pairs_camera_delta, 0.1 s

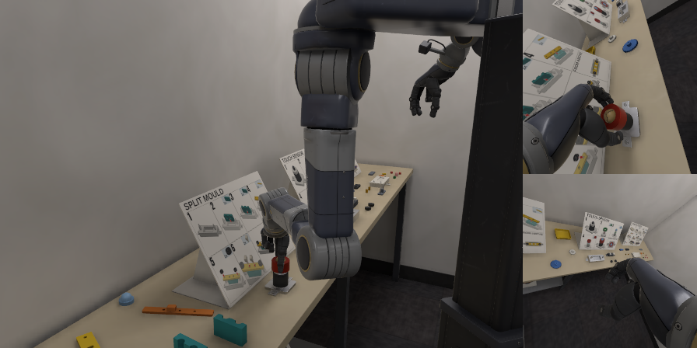R 468 -179 1144, 0 97 23, -28 -22 93, 52, tips 15 13 124, 24 80 126, 6 80 125, -10 40 66, -21 39 59. L 54 247 1122, 0 97 23, -5 23 -97, 59, tips 15 -10 124, 24 -84 126, 6 -84 125, -10 -40 66, -21 -39 60. Base. Camera 580, 0 -97 -23

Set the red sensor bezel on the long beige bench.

R: position x=+0 y=+0 z=+0 rotation rx=+0.1 ry=+0.0 rz=+0.0 grip=-1 thumb thumb_x=+0 thumb_y=+0 thumb_z=+0 index index_x=+0 index_y=+0 index_z=+0 middle middle_x=+0 middle_y=+0 middle_z=+0 ring ring_x=+0 ring_y=+0 ring_z=+0 little little_x=+0 little_y=+0 little_z=+0 | L: position x=+0 y=+0 z=+0 rotation rx=-0.2 ry=+17.6 rz=+3.8 grip=+1 thumb thumb_x=+0 thumb_y=+1 thumb_z=+0 middle middle_x=+0 middle_y=+0 middle_z=+0 ring ring_x=+0 ring_y=+0 ring_z=+0 little little_x=+1 little_y=+0 little_z=-1 | base forward=+0 left=+0 turn_left=+0.0
